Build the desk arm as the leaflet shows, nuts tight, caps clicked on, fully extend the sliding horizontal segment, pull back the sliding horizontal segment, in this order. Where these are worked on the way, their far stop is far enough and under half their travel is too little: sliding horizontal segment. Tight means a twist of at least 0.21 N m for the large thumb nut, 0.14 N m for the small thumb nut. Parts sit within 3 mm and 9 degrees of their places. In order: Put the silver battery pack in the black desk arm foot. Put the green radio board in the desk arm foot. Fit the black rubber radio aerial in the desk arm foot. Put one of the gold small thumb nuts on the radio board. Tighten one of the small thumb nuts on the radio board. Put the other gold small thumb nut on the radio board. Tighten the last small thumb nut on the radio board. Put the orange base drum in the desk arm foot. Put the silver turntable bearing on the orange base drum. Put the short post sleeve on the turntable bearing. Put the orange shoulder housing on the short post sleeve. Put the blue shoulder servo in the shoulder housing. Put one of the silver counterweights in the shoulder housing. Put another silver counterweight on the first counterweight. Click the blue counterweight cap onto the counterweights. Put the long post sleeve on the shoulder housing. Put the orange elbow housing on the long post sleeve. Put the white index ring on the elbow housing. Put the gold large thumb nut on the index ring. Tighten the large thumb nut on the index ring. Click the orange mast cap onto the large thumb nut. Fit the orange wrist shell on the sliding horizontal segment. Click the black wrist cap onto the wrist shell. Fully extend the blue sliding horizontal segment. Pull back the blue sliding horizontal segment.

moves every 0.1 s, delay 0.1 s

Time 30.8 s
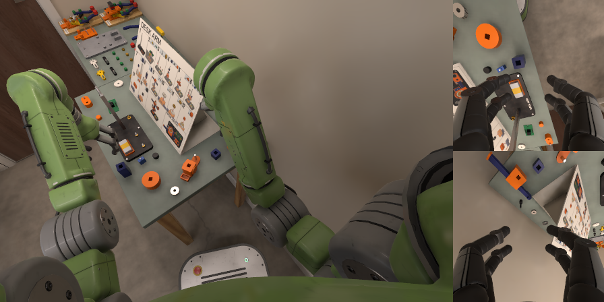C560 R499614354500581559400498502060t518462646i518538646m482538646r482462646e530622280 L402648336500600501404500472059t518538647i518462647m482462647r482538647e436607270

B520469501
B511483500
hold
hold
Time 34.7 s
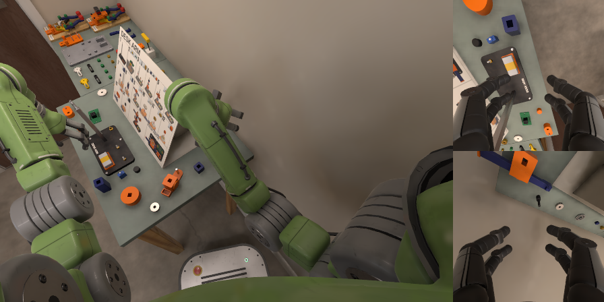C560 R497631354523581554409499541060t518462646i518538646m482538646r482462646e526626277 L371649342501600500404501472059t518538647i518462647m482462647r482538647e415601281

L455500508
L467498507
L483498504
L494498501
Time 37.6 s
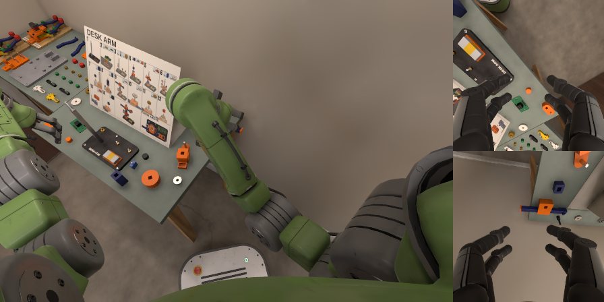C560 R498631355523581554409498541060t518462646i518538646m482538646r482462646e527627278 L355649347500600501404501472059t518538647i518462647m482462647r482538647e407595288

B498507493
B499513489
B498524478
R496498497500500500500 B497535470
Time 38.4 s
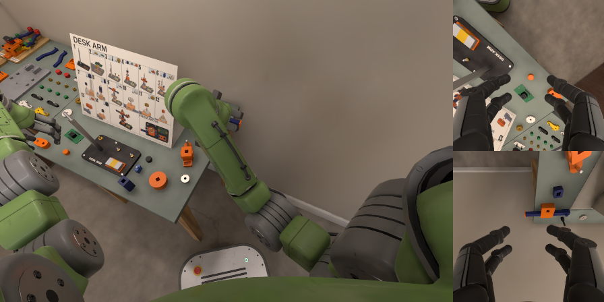C560 R497631355523581554409498541060t518462646i518538646m482538646r482462646e526626278 L354649346500600501404500472059t518538647i518462647m482462647r482538647e405595287

B497559448
B497557449
R502500499 B497554452
B497548457
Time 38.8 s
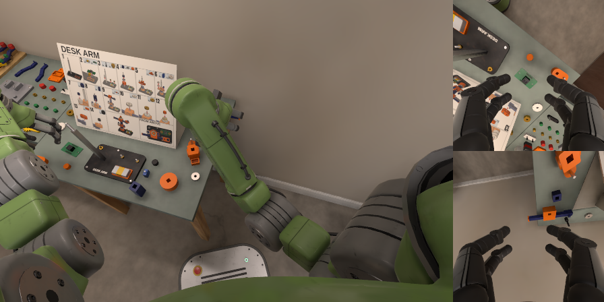C560 R497631355523581554409498541060t518462646i518538646m482538646r482462646e526627277 L354649346500600501404500472059t518538647i518462647m482462647r482538647e406595287

B497541463
B497533471
B498523480
B499512490
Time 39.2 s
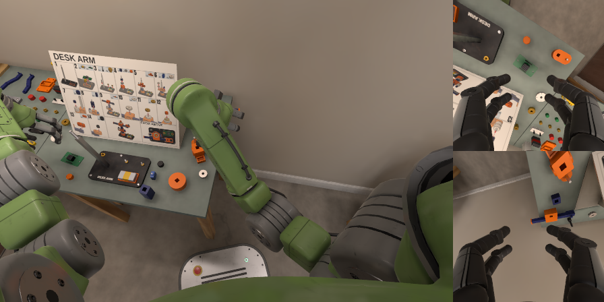C560 R498631355523581554409498541060t518462646i518538646m482538646r482462646e527627277 L355649346500600501404500472059t518538647i518462647m482462647r482538647e407595287

hold
hold
hold
hold
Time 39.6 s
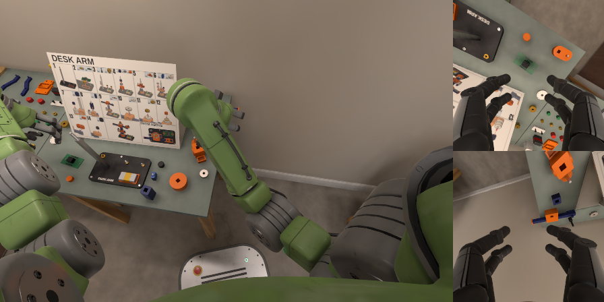C560 R497631354523581554409498541060t518462646i518538646m482538646r482462646e526627277 L354649346500600501404500472059t518538647i518462647m482462647r482538647e405595287

hold
hold
hold
hold
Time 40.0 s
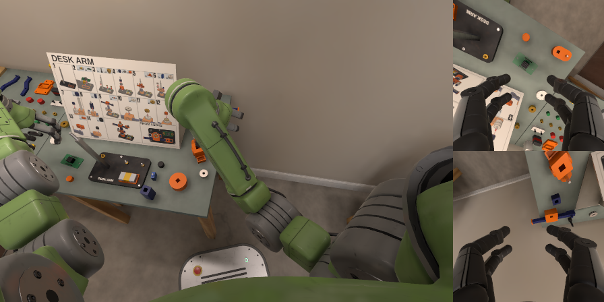C560 R497631354523581554409498541060t518462646i518538646m482538646r482462646e526627277 L354649346500600501404500472059t518538647i518462647m482462647r482538647e405595287

R504499500 L503500499500501500500t500499500i500501500m500501500r500499500
R511499502 L505509500500508500500t500495500i500505500m500505500r500495500
R520500505 L507520502500518501500
R531500509 L509529503500529501500t500495500i500505500m500505500r500495500
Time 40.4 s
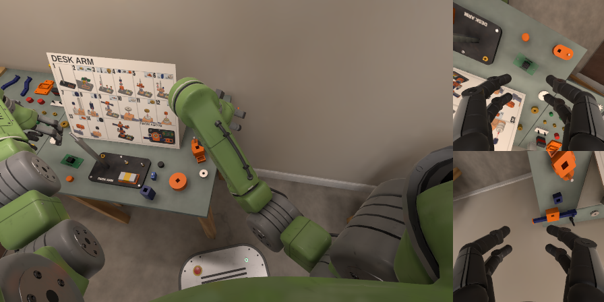C560 R501631356523581554409498541060t518462646i518538646m482538646r482462646e527627277 L355653347500600501401500483052t518534647i518466647m482466647r482534647e406597287

R539500511 L511531503500536501500t500495500i500505500m500505500r500495500
R544500512 L512529501500533501500t500496499i500505499m500506499r500495499
R544500511 L510523501500525501500t500488497i500517496m500517496r500483496
R537499509 L506513500500514501500t500497500i500503500m500503500r500497500
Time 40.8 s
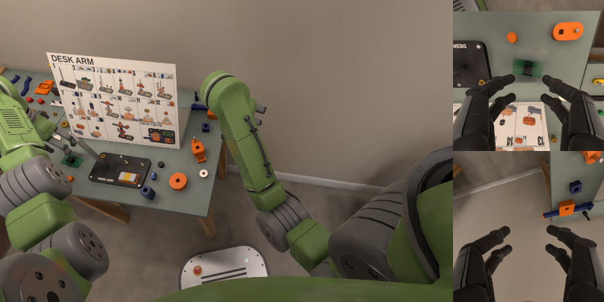C560 R517632360522581554409498541060t518462646i518538646m482538646r482462646e534630277 L359665348500600501404499527037t518527646i518474645m482474645r482526645e408602287

R528498507 L503505499t500502501i500497501m500497501r500503501
R515499503
R506499500
hold
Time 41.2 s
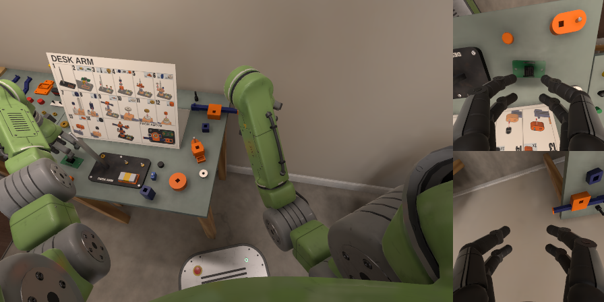C560 R524631362522581554409498541060t518462646i518538646m482538646r482462646e536631277 L360667348499600501405499532041t518528647i518472646m482472646r482528646e409603287

Lm500499500
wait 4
L501498498
hold
hold
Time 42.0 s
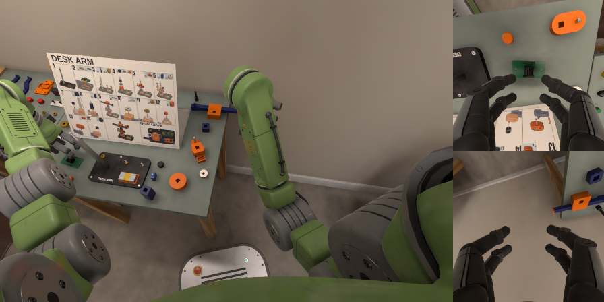C560 R524631362523581554409498541060t518462646i518538646m482538646r482462646e536630277 L360667348499600501405499532041t518528647i518471646m482471646r482528646e409603287

L501499499
hold
L501501499
L500509498
L499518496
L500523497
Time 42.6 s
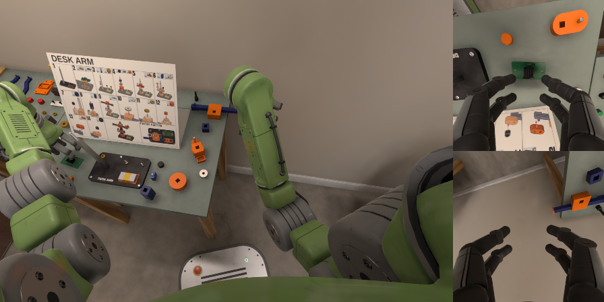C560 R524631362523581554409498541060t518462646i518538646m482538646r482462646e536630277 L359671347499600500405499532041t518528647i518471646m482471646r482529646e409604286

L500521498
L501512499
hold
hold
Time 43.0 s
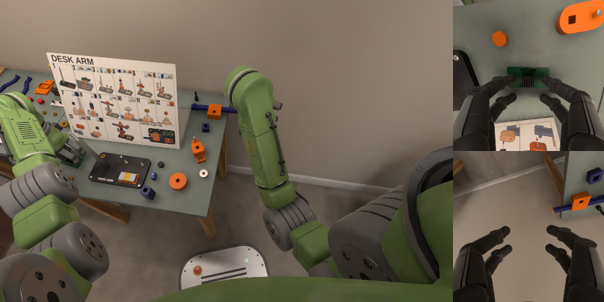C560 R524631362523581554409498541060t518462646i518538646m482538646r482462646e536630277 L359677347499600501405499532041t518528647i518471646m482471646r482529646e409606286

L502499499
hold
hold
R501500500
hold
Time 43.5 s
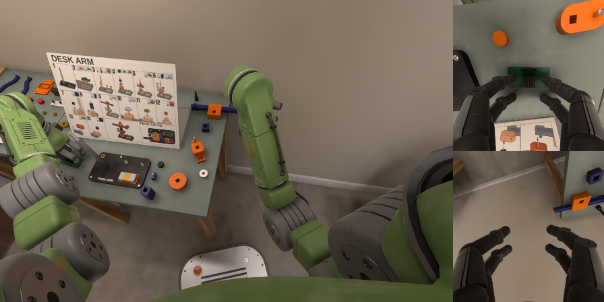C560 R524631362523581554409498541060t518462646i518538646m482538646r482462646e536630277 L359677347499600501405499532041t518528647i518471646m482471646r482529646e409607286

hold
hold
Lt500494500i500505500m500505500r500495500
Lt500489500i500511500m500511500r500489500
L501499500t500488500i500511500m500512500r500489500
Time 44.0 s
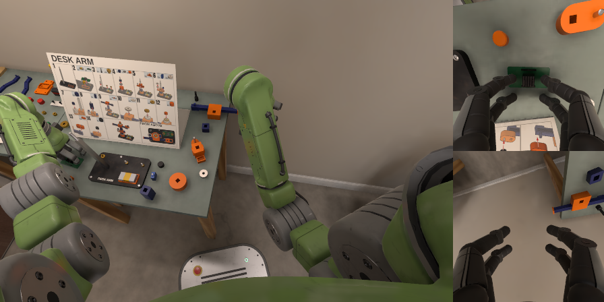C560 R524631363523581554409498541060t518462646i518538646m482538646r482462646e536631277 L359677347499600501405499532031t518523647i518476646m482476647r482524646e409607286

Lt500489500i500511500m500512500r500489500
Lt500495500i500505500m500505500r500495500
Lt500500499i500499500m500505500r500495500
Lt500493497i500510496m500508497r500493497
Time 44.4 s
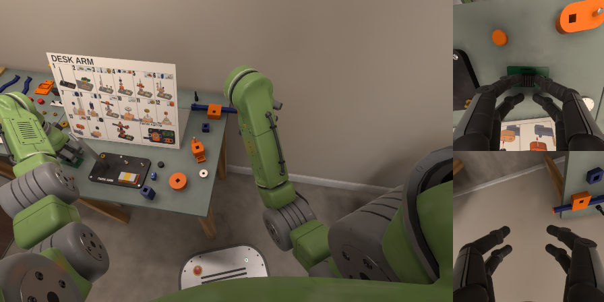C560 R524631363523581554409498541060t518462646i518538646m482538646r482462646e536631277 L359677347499600501405499532018t518516647i518482647m482486647r482515646e409606287

Lt500481492i500525489m500522489r500478490
Lt500474486i500536480m500531480r500469481
Lt500476488i500534482m500523486r500477486
Lt500478489i500532484m500520489r500480489
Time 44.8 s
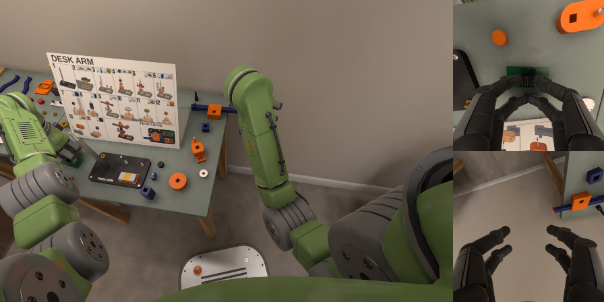C560 R524631363523581554409498541060t518462646i518538646m482538646r482462646e536631277 L359677347499600501405499532014t518513646i518483646m482495642r482506643e409606286

Lt500480490i500530485m500518490r500482490
Lt500481491i500529486m500517491r500483491
Li500528487r500484492
Lt500482492m500516492
Li500527487m500515492r500485492
Li500527488
L501496499t500483493i500525489m500514493r500486493
L502486500m500513493r500487493
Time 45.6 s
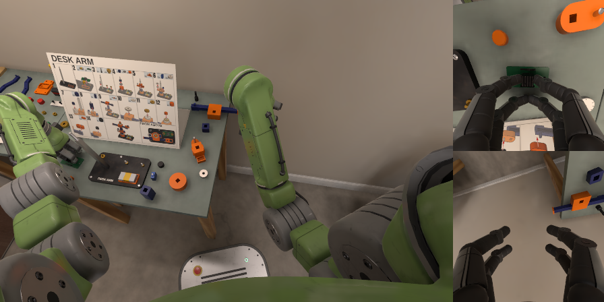C560 R524631363523581554409498541060t518462646i518538646m482538646r482462646e536630277 L359677347499600501405499532014t518513646i518483646m482495643r482506643e409606286

L504474503t500484493i500524490m500513494r500487494
L511461508i500523490m500512494r500488494
L518452512500499500500t500485494i500522491m500511495r500489495
L525447515500498500500t500486494i500521491m500510495r500490495
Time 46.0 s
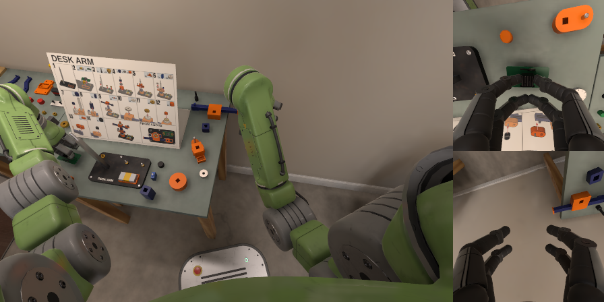C560 R524631363523581554409498541060t518462646i518538646m482538646r482462646e536631277 L362665350499600501405498531014t518513647i518483646m482495643r482506643e411602287

Re500501501 L530447517500497500500i500521492m500509496r500491496e511473511
L538452516499497499500t500487494i500520492r500492496
L545458514499497499500m500508496
L554471507499497499500t500488495i500519493
